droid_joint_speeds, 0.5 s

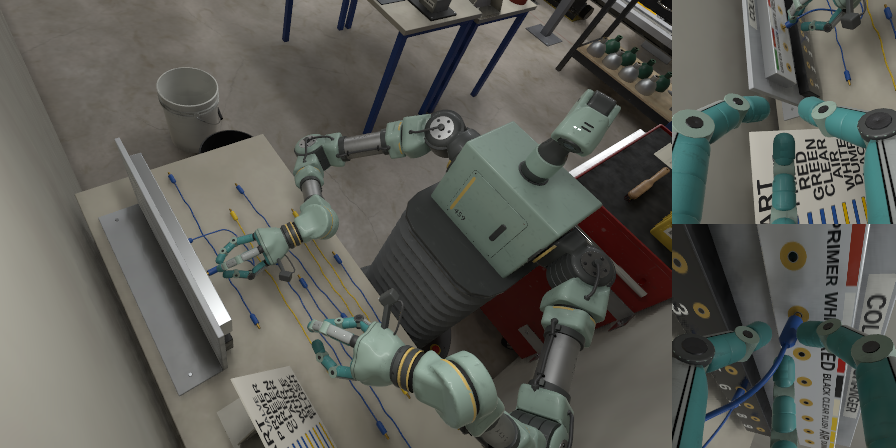R joints 45 40 -55 118 20 -92 131, 634 -236 185, 95 -13 -28, 15 -60 78, 22, tips 0 -19 147, 17 10 147, -16 9 147. L joints 80 30 -45 93 117 -92 93, 587 37 377, 30 -75 -59, -95 -21 -22, 25, tips 0 21 146, 18 -10 147, -18 -10 146. Torso joints 360. Base. Camera 788 140 1018, -44 -35 -83, -81 56 20

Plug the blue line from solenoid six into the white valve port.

[0.00, 0.00, 0.00, 0.01, 0.01, -0.01, 0.00, 0.98, 0.000, 0.021, 0.000, -0.017, -0.009, 0.000, 0.017, -0.010, 0.000, 0.00, 0.00, 0.00, 0.00, 0.00, 0.00, 0.00, 0.82, 0.000, 0.000, 0.000, 0.000, 0.000, 0.000, 0.000, 0.000, 0.000, 0.000, 0.000, 0.000, 0.000]
